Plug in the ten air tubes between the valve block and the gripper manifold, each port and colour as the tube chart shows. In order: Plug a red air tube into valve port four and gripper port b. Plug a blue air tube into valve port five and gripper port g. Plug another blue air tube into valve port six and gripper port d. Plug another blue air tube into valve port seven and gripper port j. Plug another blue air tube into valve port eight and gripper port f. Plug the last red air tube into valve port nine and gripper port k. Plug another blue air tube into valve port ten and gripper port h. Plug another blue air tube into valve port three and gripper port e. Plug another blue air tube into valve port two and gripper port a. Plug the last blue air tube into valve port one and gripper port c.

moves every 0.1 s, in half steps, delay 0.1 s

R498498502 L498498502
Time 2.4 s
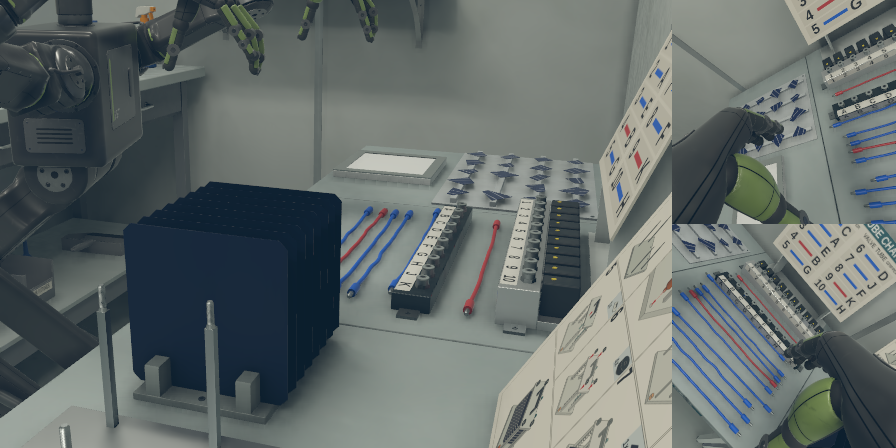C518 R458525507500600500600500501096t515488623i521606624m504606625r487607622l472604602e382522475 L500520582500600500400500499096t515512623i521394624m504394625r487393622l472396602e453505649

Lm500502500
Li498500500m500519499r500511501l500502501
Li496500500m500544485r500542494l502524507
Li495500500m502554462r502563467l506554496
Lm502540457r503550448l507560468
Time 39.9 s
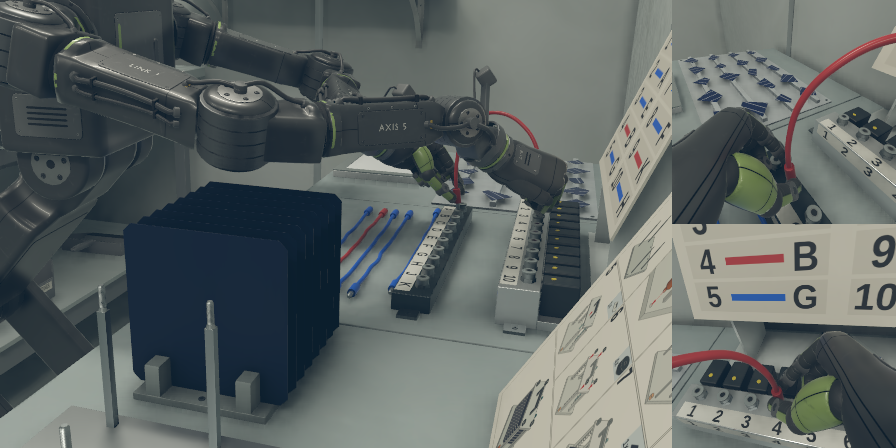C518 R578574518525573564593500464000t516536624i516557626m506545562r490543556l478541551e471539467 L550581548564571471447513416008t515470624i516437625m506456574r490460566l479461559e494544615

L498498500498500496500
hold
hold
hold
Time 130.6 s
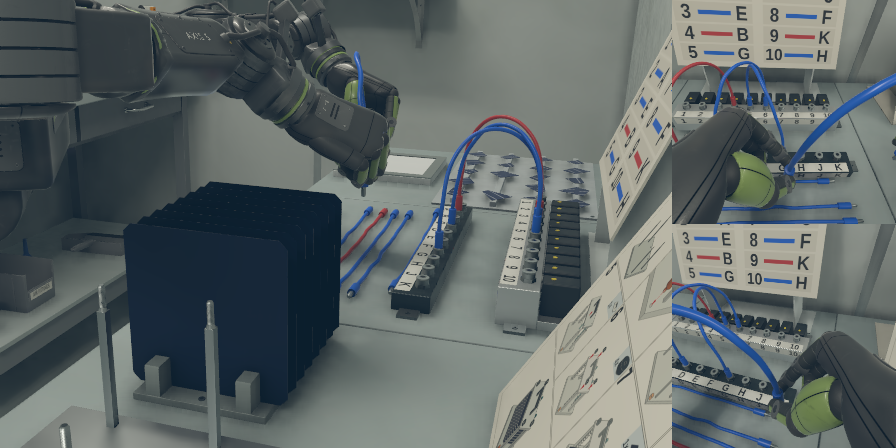C518 R510553468518578560596499472000t515535624i516555625m507545563r490543556l478541551e446511376 L514554507499578437400501503000t510462624i516442626m506455563r490457556l478459551e441522599

hold
R498498502 L496498502
R496498504
hold
Rt503517495i503484494
hold
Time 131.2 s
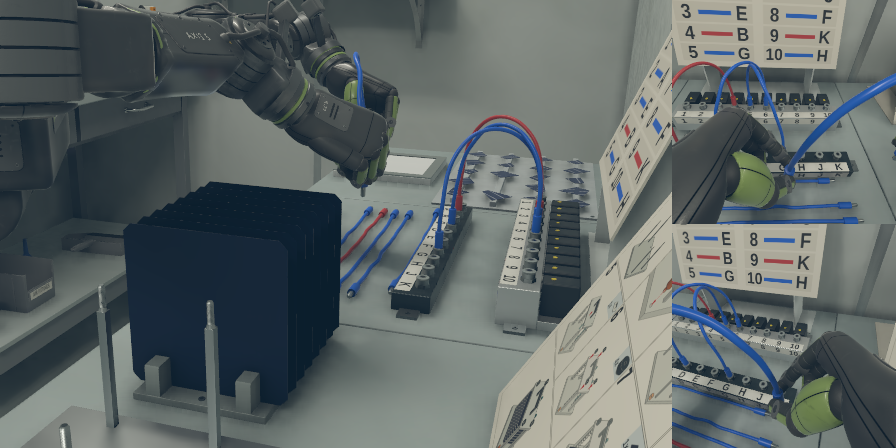C518 R510553468518578560596499472000t515535624i517556626m507545563r490543556l478541551e446511376 L513554508499578437400501503000t510462624i516442626m506455563r490457556l478459551e441522599

hold
R514500497 L500502496498496502500
R532506492500498500500 L503506488498490504500
R555512483500494500500 L507516476500482506500
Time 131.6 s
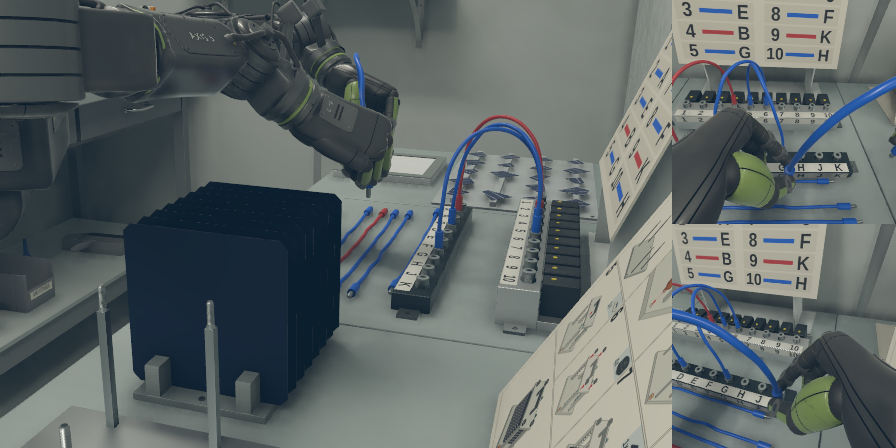C518 R514554467518578561596499473000t515536624i517556626m507545563r490543556l478541551e447511376 L514555506500577437400499499000t510462624i516442626m506455563r490457556l478459551e442523598

R577516476500492500500 L512522465500474508500
R589518476502490500500 L514524461498470508500
R591520483502490500500 L514526461498468508500t503487496i502513496
R588518504500492500500 L514526461500468508500t503489496i502512496
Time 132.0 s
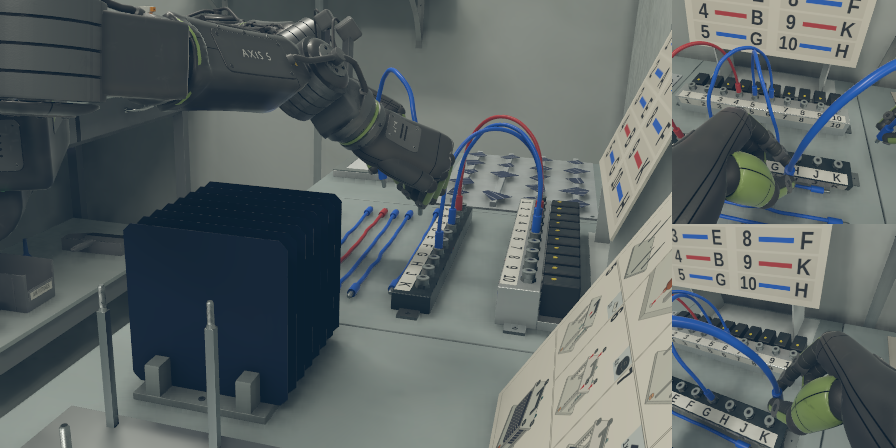C518 R532558462513577562598500480000t515536624i517556626m507545563r490543556l478541551e452510380 L518560498508577437403493478000t510462624i516442626m506455563r490457556l478459551e447525588

R583514528500492498500 L516524459500468508500
R579510550502490498500 L518524461498468508500
R575510564502490500500t504516494i502482493 L520524463498468510500t503488496i501513495e525506431
R576510572502492500500 L524522465500468510500t503489497i501511496e522498427
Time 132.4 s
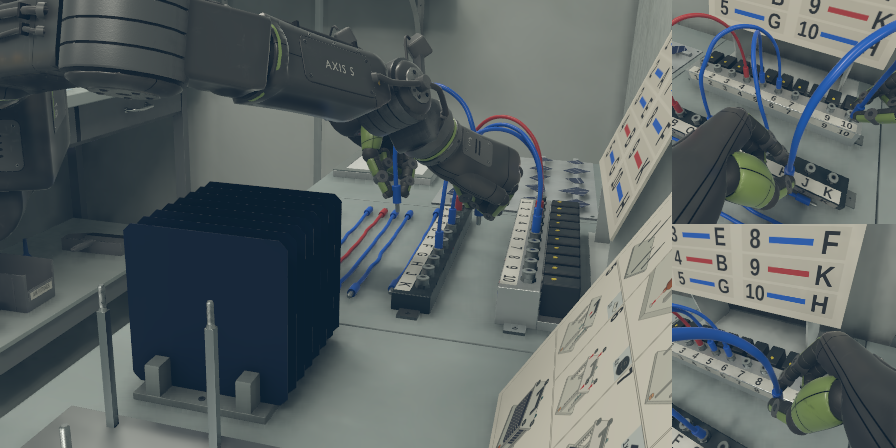C518 R550562471508577564599501487000t516536624i517556626m507545563r490543556l478541551e467508394 L523566489517578440411486456000t510462624i517443626m506455563r490457556l478459551e453528575

R574510572500492498500 L528520465500470508500t503487496i501512496
R569512567500492498500 L526522469500472508500t503489496
R563514561502494500500 L525524473500476506500
R544522546502496500500 L519526483500484504500i502512496
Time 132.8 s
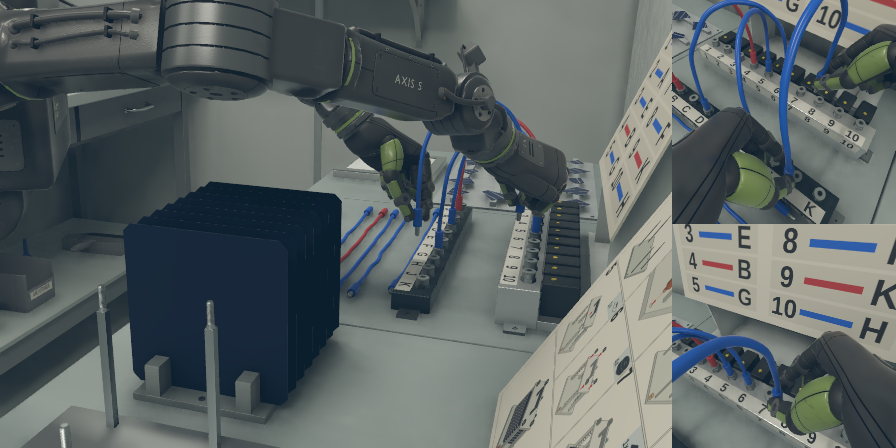C518 R566565485504576565600501493000t517536624i517556626m507545563r490543556l478541551e479513412 L530572482524579444424481439000t510462624i516442626m506455563r490457556l478459551e457529559

R526526531 L511528489500492502500
R511520517 L506520496
R502512510 L502512498t503488496i503513495
R498504504 Lt502489497i502512496
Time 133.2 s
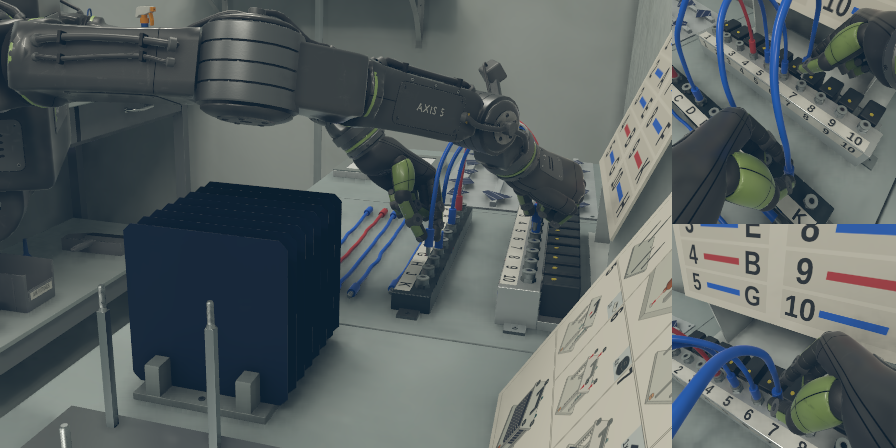C518 R570570490503576565600501494000t517536624i517556626m507545563r490543556l478541551e481518418 L532577481526580445426480436000t510462623i516443626m506455563r490457556l478459551e457531555

hold
Lt503489497i501511496
hold
hold
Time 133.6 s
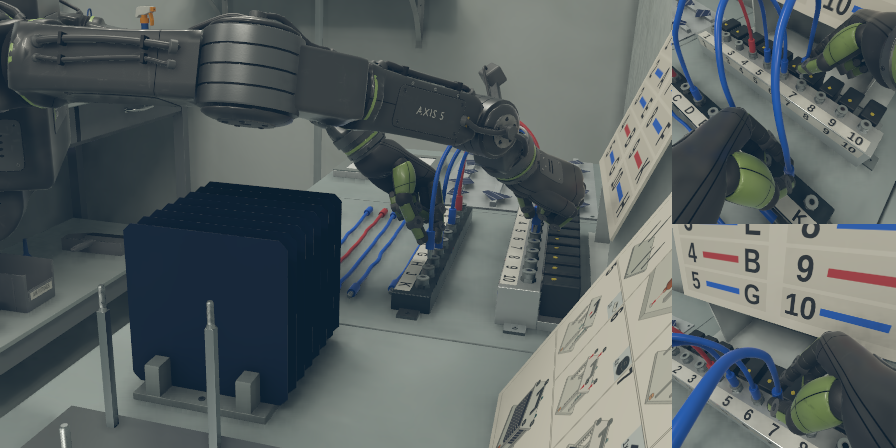C518 R570570490503576565600501494000t517536624i517556626m507545563r490543556l478541551e481518418 L532577481526580445426480436000t510462624i517442626m506455563r490457556l478459551e457532554

hold
hold
R496496502
hold
